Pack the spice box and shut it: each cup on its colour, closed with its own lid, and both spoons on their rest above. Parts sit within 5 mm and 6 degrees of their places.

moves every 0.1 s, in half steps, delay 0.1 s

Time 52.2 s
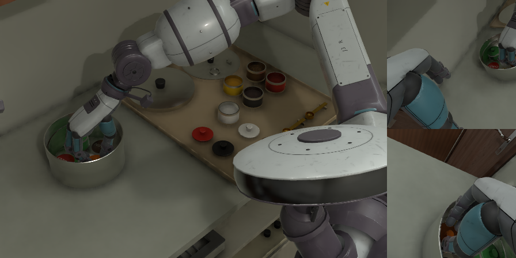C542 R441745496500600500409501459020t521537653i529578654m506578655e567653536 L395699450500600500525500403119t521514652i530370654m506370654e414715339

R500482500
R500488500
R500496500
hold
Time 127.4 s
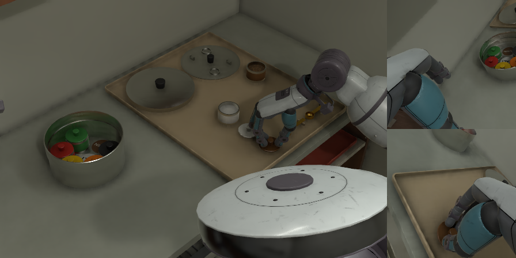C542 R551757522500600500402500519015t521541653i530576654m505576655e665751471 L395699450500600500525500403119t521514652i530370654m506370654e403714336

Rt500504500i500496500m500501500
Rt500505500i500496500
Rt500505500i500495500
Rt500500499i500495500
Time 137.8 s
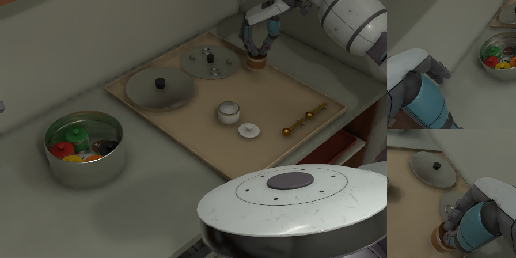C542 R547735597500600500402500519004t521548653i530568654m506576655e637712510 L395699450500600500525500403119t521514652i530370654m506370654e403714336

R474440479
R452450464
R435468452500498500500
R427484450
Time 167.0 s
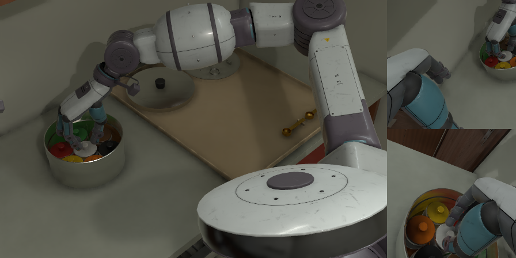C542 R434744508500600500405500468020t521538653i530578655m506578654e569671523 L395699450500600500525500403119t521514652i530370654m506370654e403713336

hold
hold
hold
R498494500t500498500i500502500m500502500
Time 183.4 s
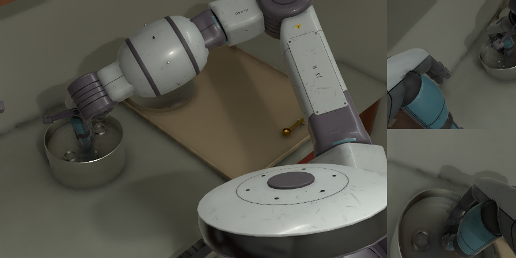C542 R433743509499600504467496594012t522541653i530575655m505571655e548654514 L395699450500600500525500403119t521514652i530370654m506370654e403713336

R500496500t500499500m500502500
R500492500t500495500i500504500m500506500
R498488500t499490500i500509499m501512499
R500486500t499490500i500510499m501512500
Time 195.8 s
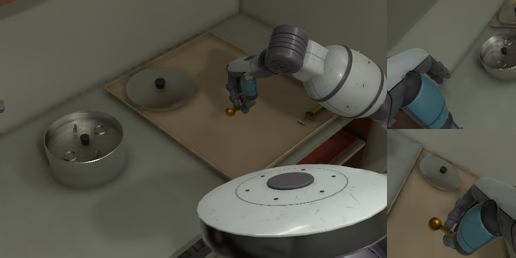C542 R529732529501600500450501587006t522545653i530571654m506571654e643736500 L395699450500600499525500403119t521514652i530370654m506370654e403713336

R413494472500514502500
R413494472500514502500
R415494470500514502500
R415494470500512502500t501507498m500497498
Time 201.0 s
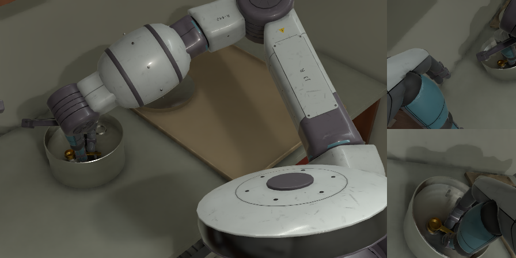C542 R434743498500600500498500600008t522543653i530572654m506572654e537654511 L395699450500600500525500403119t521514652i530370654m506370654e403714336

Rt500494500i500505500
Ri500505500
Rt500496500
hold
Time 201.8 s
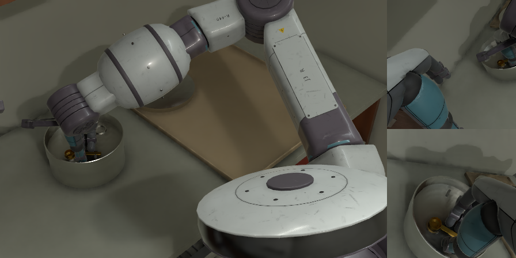C542 R434743497500600500498500600019t522537653i530577654m506576654e537654510 L395699450500600500525500403119t521514652i530370654m506370654e403714336

R500488500t500508498i500496499m500499499
R500482500
R500474500t499497502i500502501m500502501
R500468500t500495502i500502501m500502501
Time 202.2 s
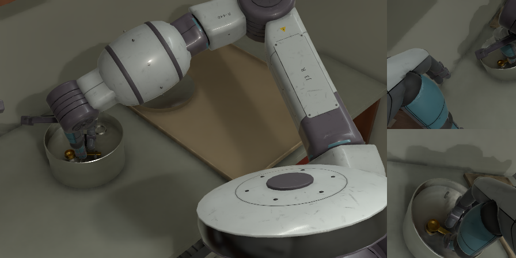C542 R434741498500600500498500600011t522544651i530574653m506575653e537653510 L395699450500600500525500403119t521514652i530370654m506370654e403714336

R502466500t500495502i500503501m500502501e508492499
R502466500
R502468502
R500476500
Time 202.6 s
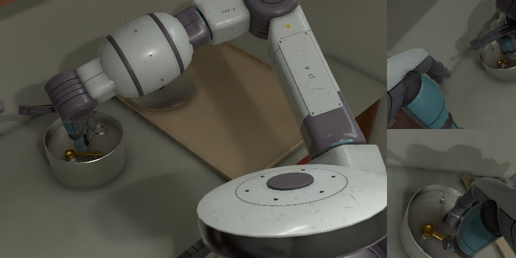C542 R434734498499600500498500600019t522538653i530578655m506577654e539651510 L395699450500600500525500403119t521514652i530370654m506370654e403714336

hold
hold
hold
hold
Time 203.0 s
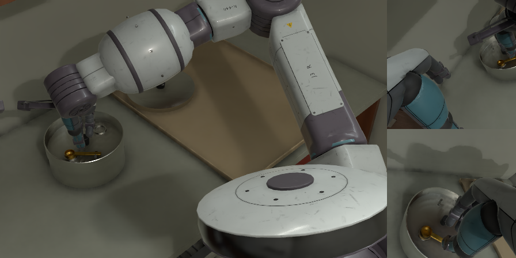C542 R434732497500600500498500600019t522538653i530578655m506577654e540650509 L395699450500600500525500403119t521514652i530370654m506370654e403714336

hold
R508496503500498500500t500497500i500503500m500503500
R518494504500496500500m500504500
R533490508500494500500t500497500i500503500
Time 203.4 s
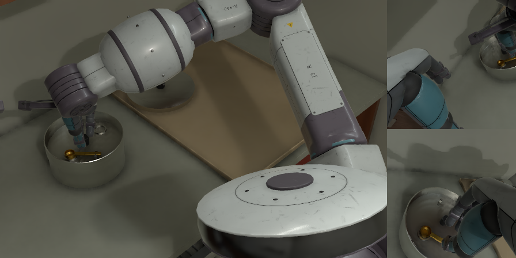C542 R435731498500600500498500600022t522537653i530579655m506579654e540650510 L395699450500600500525500403119t521514652i530370654m506370654e403714336

R549488514500492500500
R564486521500492500500
R577488529500492500500e590516526
R587494534500488498500
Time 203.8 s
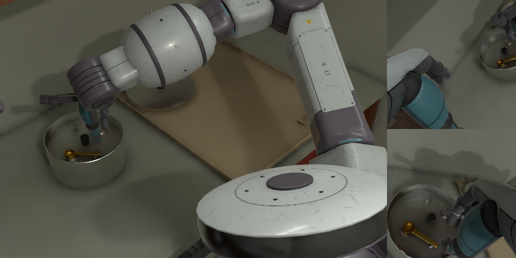C542 R446729501499600500492500600026t521535653i530581655m506581654e551650513 L395699450500600500525500403119t521514652i530370654m506370654e403714336

R595500535500484498500
R596506537500484500500
R596508539500486500500e627558520
R596508539500488500500
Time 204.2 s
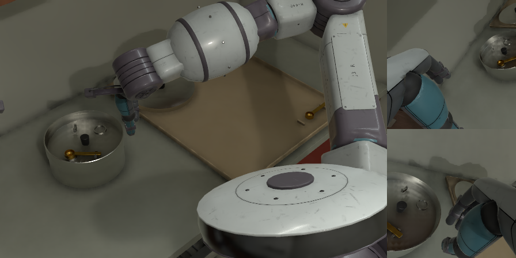C542 R464729508499600500482500598026t521535653i530581655m506581654e575656518 L395699450500600500525500403119t521514652i530370654m506370654e403714336

R596506537498488498500
R594506537498488498500
R594508537500488498500
R596510539500488500500
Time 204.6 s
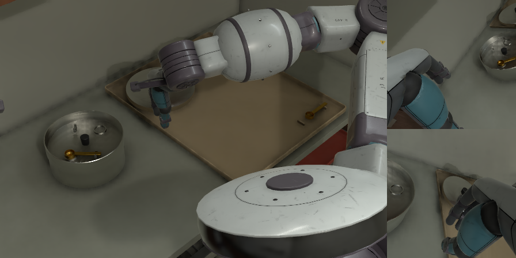C542 R481730515500600500474500597026t521535653i530581655m506581654e600670520 L395699450500600500525500403119t521514652i530370654m506370654e403714336

R596508539500488500500
R596508539500486500500
R596508539500486498500
R594508539500488498500e583630459
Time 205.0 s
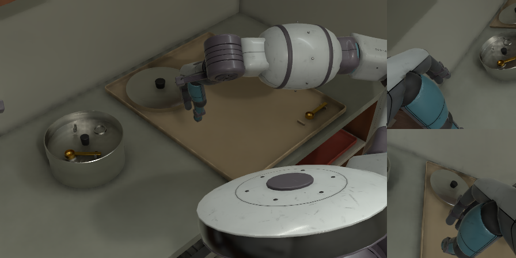C542 R503732524499600500464500593026t521535653i530581655m506581654e624694517 L395699450500600500525500403119t521514652i530370654m506370654e403714336

R592506537500488498500
R594506537500488498500
R592502537500488500500
R594506539500488500500
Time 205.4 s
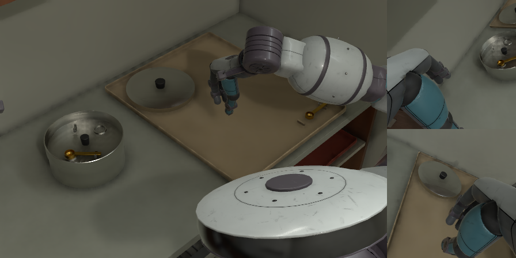C542 R522733532499600500456500590026t521535653i530581655m506581654e639720507 L395699450500600500525500403119t521514652i530370654m506370654e403714336

R594508539500488498500
R596510539500488498500
R596508539500488498500
R596506541500488498500
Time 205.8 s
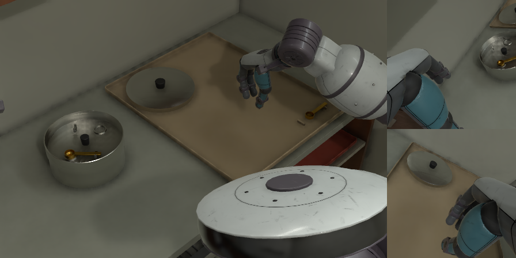C542 R542734540499600500448500586026t521535653i530581655m506581654e648740495 L395699450500600500525500403119t521514652i530370654m506370654e403714336

R596504543500486498500
R596506543500486498500e521540452
R596508541500488500500
R594506537500488500500
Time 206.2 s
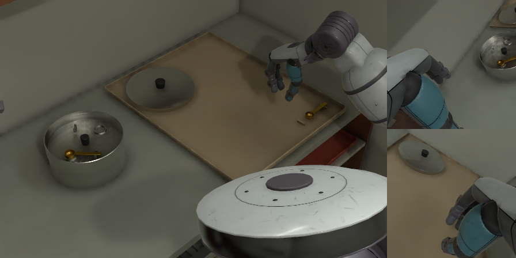C542 R561735548500600500440500580026t521535653i530581655m506581654e653752484 L395699450500600500525500403119t521514652i530370654m506370654e403714336

R591506536500488498500
R583508535500488498500
R573514532500488498500
R560528523
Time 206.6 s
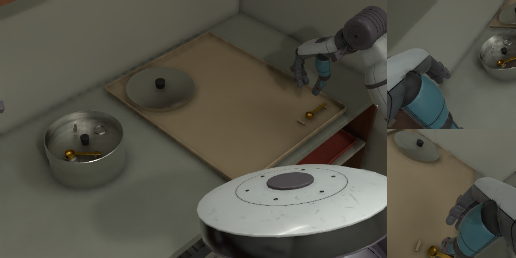C542 R579737556499600500434500575026t521535653i530581655m506581654e655757478 L395699450500600500525500403119t521514652i530370654m506370654e403714336

R544542517500496498500
R525550509
R509548505
R502542500
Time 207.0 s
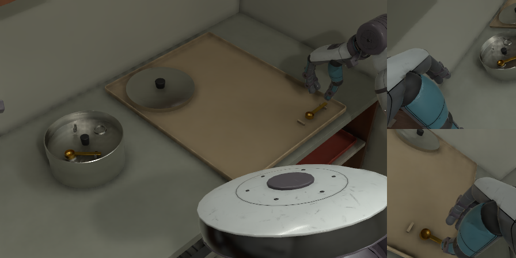C542 R587745559500600500431500573026t521535653i530581655m506581654e657762472 L395699450500600500525500403119t521514652i530370654m506370654e403714336

R500534500
R500524498
R500516500
R500508500
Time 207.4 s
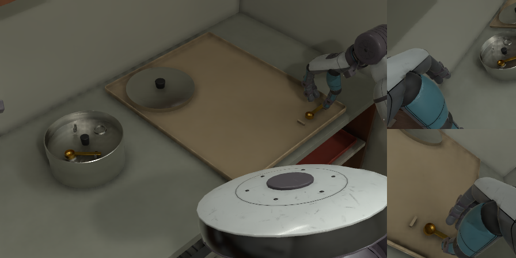C542 R587752559500600500431500573026t521535653i530581655m506581654e657765468 L395699450500600500525500403119t521514652i530370654m506370654e403714336

hold
hold
hold
R500502500
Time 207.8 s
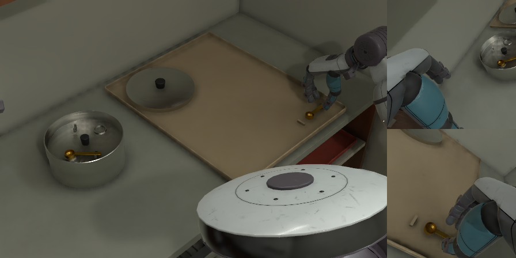C542 R587752559500600500431500573026t521535653i530581655m506581654e657766468 L395699450500600500525500403119t521514652i530370654m506370654e403714336

R500508500
R500514500
R498516498
R498516498
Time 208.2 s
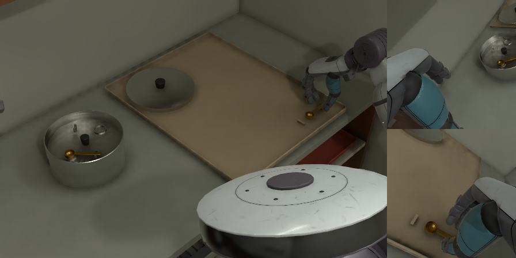C542 R587754559500600500432500573026t521535653i530581655m506581654e657766467 L395699450500600500525500403119t521514652i530370654m506370654e403714336

R498516498
R500514500
R500512500
R500510502
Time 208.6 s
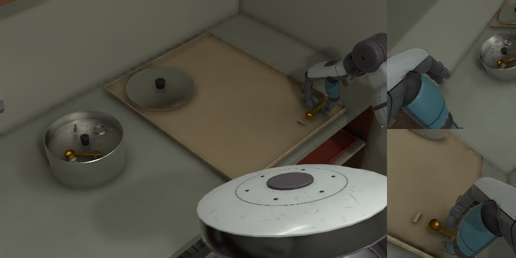C542 R587757558500600500432500573026t521535653i530581655m506581654e657768465 L395699450500600500525500403119t521514652i530370654m506370654e403714336

R500508500
R500504500
hold
hold
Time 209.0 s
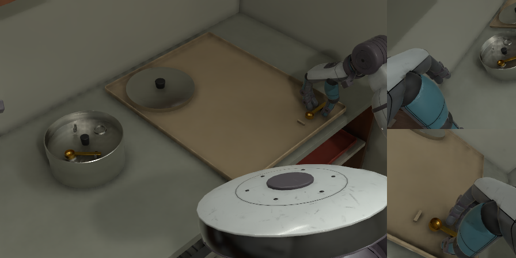C542 R587759558500600500431500573026t521535653i530581655m506581654e657768465 L395699450500600500525500403119t521514652i530370654m506370654e403714336

Rt500505500i500497500m500497500
Rt500507500i500495500m500495500
Ri500495500m500495500
Rt500505500i500495500m500495500
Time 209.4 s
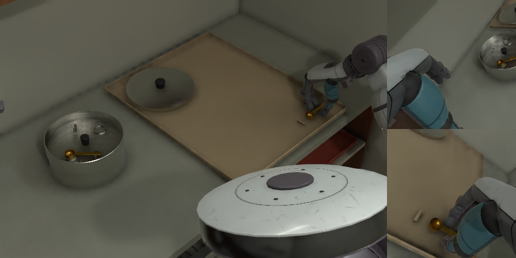C542 R587759558500600500431500573018t522540654i530578655m506578654e657768465 L395699450500600500525500403119t521514652i530370654m506370654e403714336

Rt500505500i500495500m500495500
Rt500505500i500495500m500495500
Rt500505500i500495500m500495500
Rt500500499i500499500m500498500
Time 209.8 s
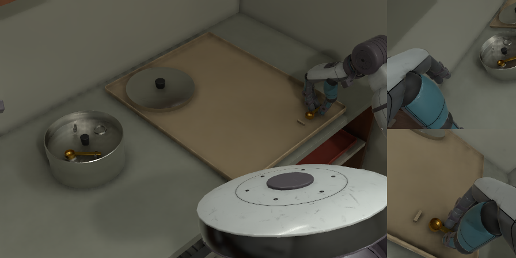C542 R587759558500600500431500573008t522544654i530573655m506573655e657768465 L395699450500600500525500403119t521514652i530370654m506370654e403714336

Rt500504498i500498499m500499499
Rt500508497i500496498m500499498
Rt501510497i500495498m500498499
hold
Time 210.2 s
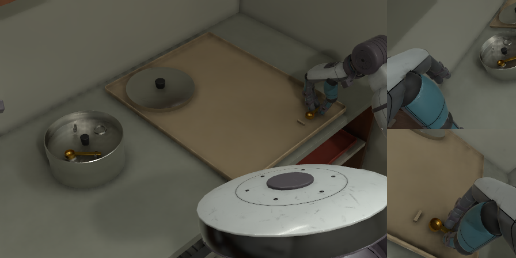C542 R587759558500600500431500573006t522545653i530572655m506572654e657768465 L395699450500600500525500403119t521514652i530370654m506370654e403714336

hold
hold
R500498500
R500496500
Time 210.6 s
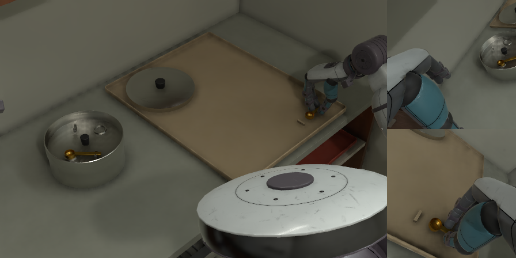C542 R587759558500600500431500573006t522546653i530572654m506572655e657768465 L395699450500600500525500403119t521514652i530370654m506370654e403714336

R500492500
R500488500
R500484500
R500482500
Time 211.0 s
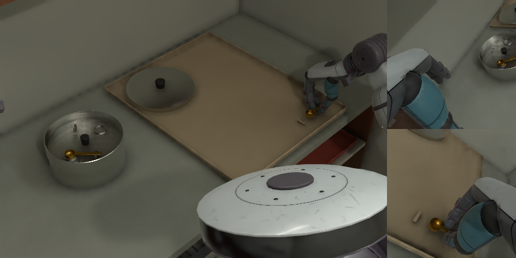C542 R587757558500600500432500573006t522546653i530572654m506572655e657768465 L395699450500600500525500403119t521514652i530370654m506370654e403714336

R500480500
R500480500
R500482500
R502484500
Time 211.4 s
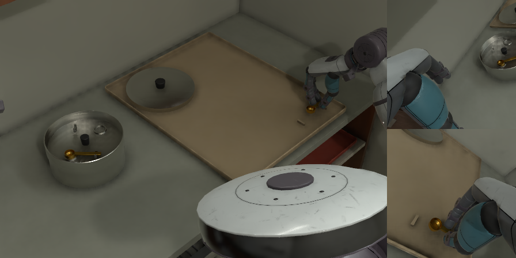C542 R587753558500600500431500573006t522546653i530572654m506572655e657766467 L395699450500600500525500403119t521514652i530370654m506370654e403714336

hold
hold
hold
R496492500
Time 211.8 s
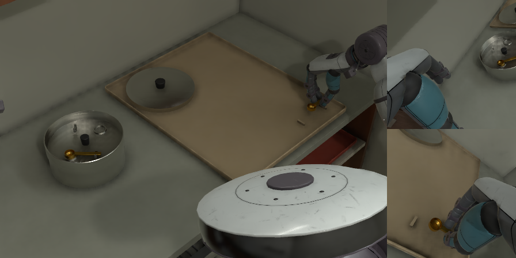C542 R587751558500600500431500573006t522546653i530572654m506572655e657765468 L395699450500600500525500403119t521514652i530370654m506370654e403714336

R494486499500498500500
R490474499500496500500
R486468498500494500500
R478458496500494500500t501507498m500497498
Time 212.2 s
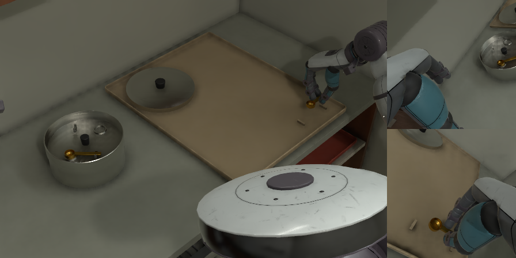C542 R585748558500600500430500572006t522546653i530572654m506572655e657764470 L395699450500600500525500403119t521514652i530370654m506370654e403714336

R468452494500492500500
R459454489500488500500
R449464486500482500500
R435480485498476500500
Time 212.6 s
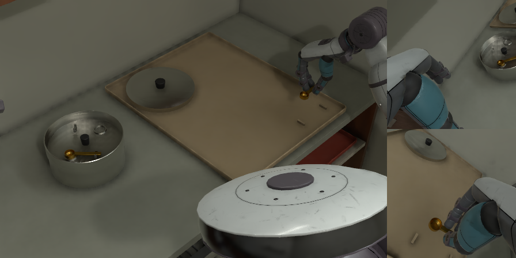C542 R580740557500600500426500568006t522545653i530572654m505571654e655759477 L395699450500600500525500403119t521514652i530370654m506370654e403713336

R423488485498472502500
R417494485500470502500
R417492485500468502500
R413492484500468500500
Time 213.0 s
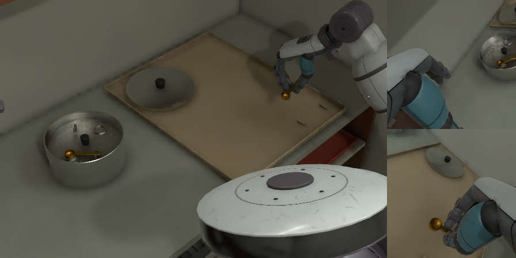C542 R563736553500600500414500551006t522545653i530572654m505571654e652753484 L395699450500600499525500403119t521514652i530370654m506370654e403713336

R411492482500470500500
R411492482500470502500
R411490484500468502500
R411490486500468502500e479442544
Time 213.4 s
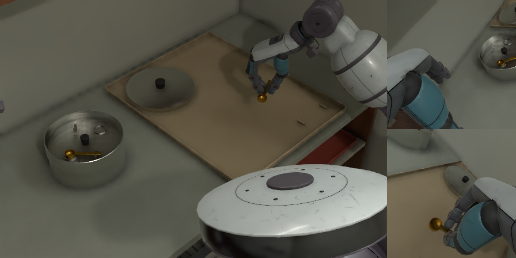C542 R546735550501600500405501531006t522545653i530572654m505571654e648745493 L395699450500600499525500403119t521514652i530370654m506370654e403713336

R409492484500468502500
R409492482498470502500
R411488484500470502500
R413490482500470502500
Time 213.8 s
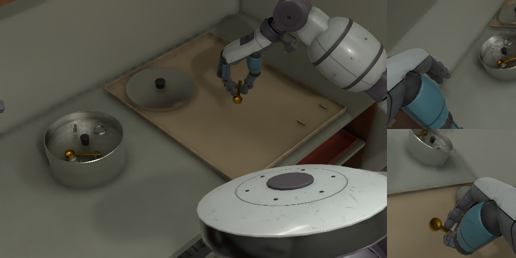C542 R527733546501600500400501509006t522545653i530572654m505571654e643732502 L395699450500600499525500403119t521514652i530370654m506370654e403714336

R413492482500468504500
R410494480500468504500
R409494482500468502500
R419494483500468502500
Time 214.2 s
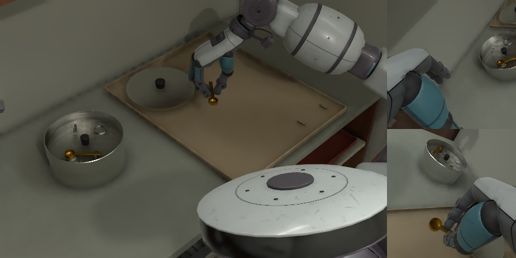C542 R509731542501600500401501487006t522545653i530572654m505571654e635715510 L395699450500600499525500403119t521514652i530370654m506370654e403714336

R433494486500468502500
R441496487500470502500
R443498486500470502500
R443500486500468502500
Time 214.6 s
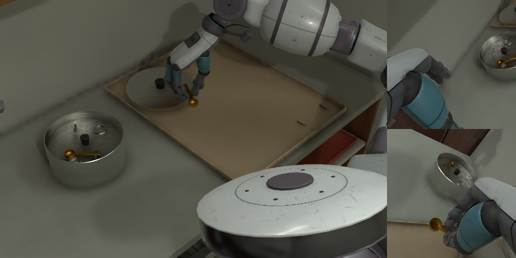C542 R496730539501600500406501465006t522545653i530572654m505571654e625695516 L395699450500600499525500403119t521514652i530370654m506370654e403714336

R441500487500468502500
R441500487500468502500
R443500486500468500500
R445498486500470500500t500507498i499494498e426458512
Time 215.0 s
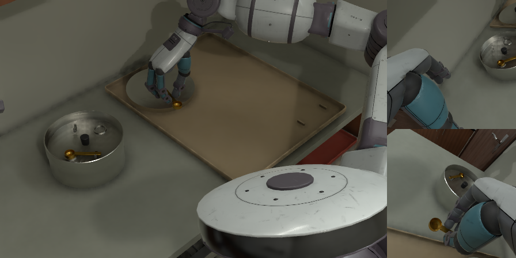C542 R484730536500600500417500445006t522545653i530572654m505571654e612680519 L395699450500600499525500403119t521514652i530370654m506370654e403714336

R443498484500470502500
R443500486500470502500
R443500486500468500500
R443500486500468500500
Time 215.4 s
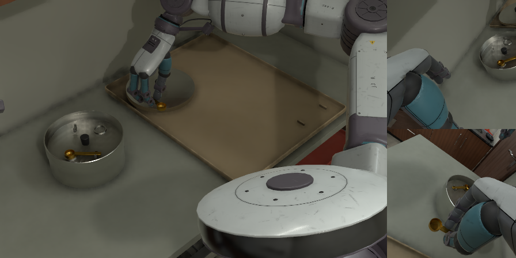C542 R473730533500600500430500428006t522545653i529571654m505571654e596672521 L395699450500600499525500403119t521514652i530370654m506370654e403714336

R443502484500468500500
R445502484500468500500
R445502484500470500500
R443502486500470500500
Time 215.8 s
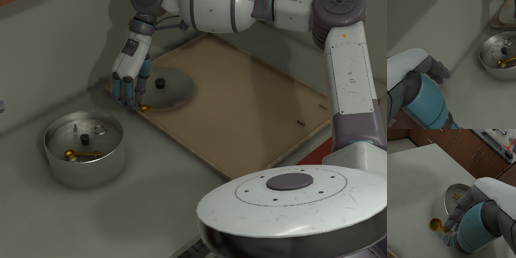C542 R462730530500600500449500414006t522545653i529571654m505571654e579667522 L395699450500600499525500403119t521514652i530370654m506370654e403714336

R443500484500468500500
R441500483500468500500
R441500483502470500500e410506492
R443502484502470500500e416520495
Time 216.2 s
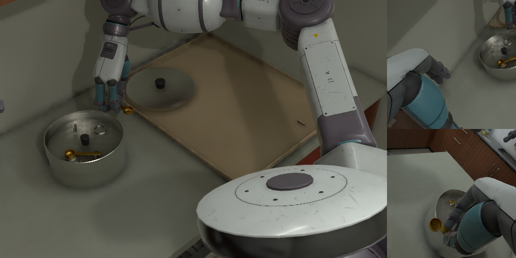C542 R450730526500600500469500405006t522545653i529571654m505571654e561666521 L395699450500600499525500403119t521514652i530370654m506370654e403714336

R447502484500472500500e420528495
R451502486500474500500e426528492
R457504487502476498500e431530490
R463502490502478498500e441530491
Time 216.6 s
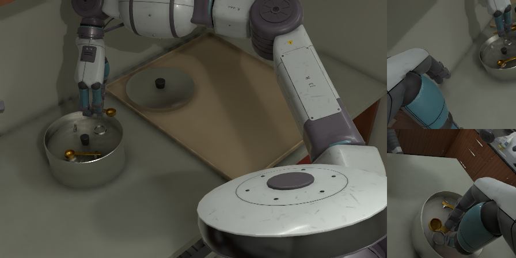C542 R440731523500600500488500401006t521545653i529571654m505571654e545670519 L395699450500600499525500403119t521514652i530370654m506370654e403713336

R469500492500480500500
R477508493500486500500
R481518494500490500500
R486524496
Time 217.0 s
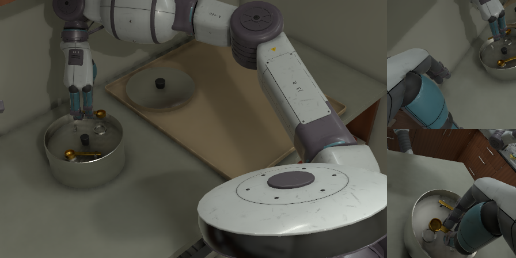C542 R434732522500600500500500400006t521545653i529571654m505571654e535675517 L395699450500600499525500403119t521514652i530370654m506370654e403713336

R494530499
R500530502502500500500
R500524502
R500514500
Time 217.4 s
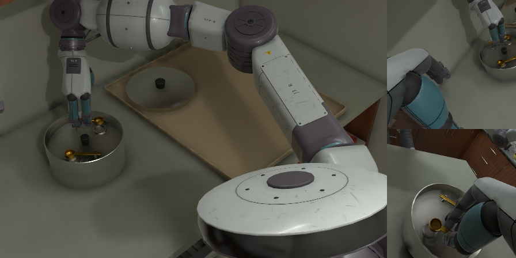C542 R432738522500600500502500400006t521545653i529571654m505571654e532677517 L395699450500600499525500403119t521514652i530370654m506370654e403713336

R500510498
R500506498
hold
hold
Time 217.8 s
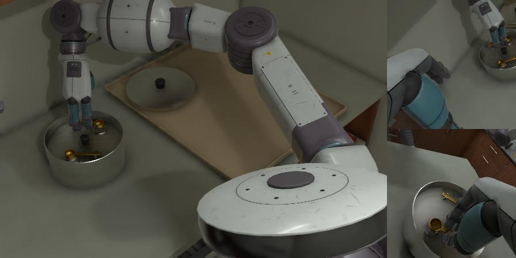C542 R432739521500600501502501400006t521545653i529571654m505571654e532678517 L395699450500600500525500403119t521514652i530370654m506370654e403713336

hold
R500502500
R500506498
R500508498
